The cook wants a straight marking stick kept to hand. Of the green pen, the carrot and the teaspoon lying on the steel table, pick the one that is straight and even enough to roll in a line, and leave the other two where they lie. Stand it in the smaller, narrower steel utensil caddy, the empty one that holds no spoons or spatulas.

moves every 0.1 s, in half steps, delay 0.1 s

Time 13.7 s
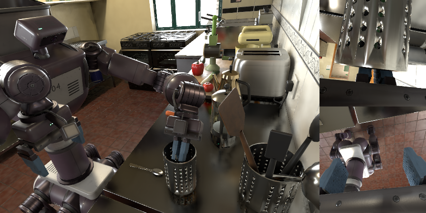C530 R436572328500600500459500409094e377554271 L503597342473574439592500460008e497585452

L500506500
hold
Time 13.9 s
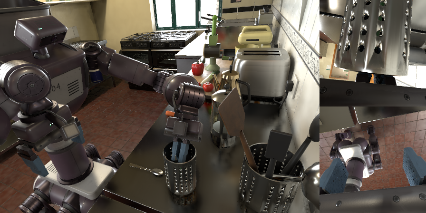C530 R436572328500600500459500409094e377554271 L503597342473574439592500460008e497585452

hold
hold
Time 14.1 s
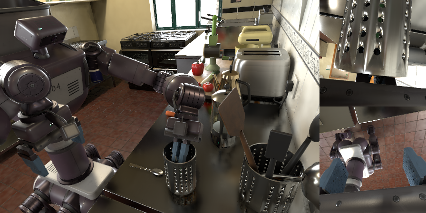C530 R436572328500600500459500409094e377554271 L503597342473574439592500460008e497585452

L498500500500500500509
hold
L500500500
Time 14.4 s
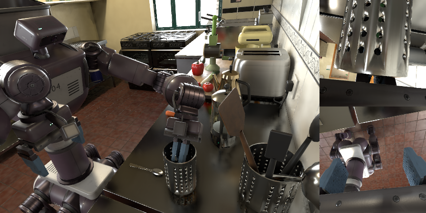C530 R436572328500600500459500409094e377554271 L503597342473574439592500460008e497585452

hold
hold
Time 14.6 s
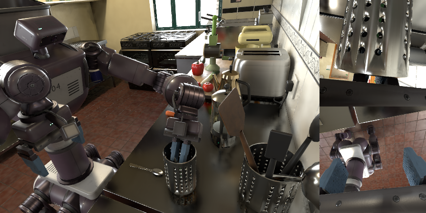C530 R436572328500600500459500409094e377554271 L503597342473574439592500460017e497585452

hold
hold
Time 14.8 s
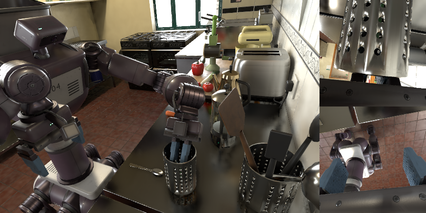C530 R436572328500600500459500409094e377554271 L503597342473574439592500460017e497585452

hold
hold
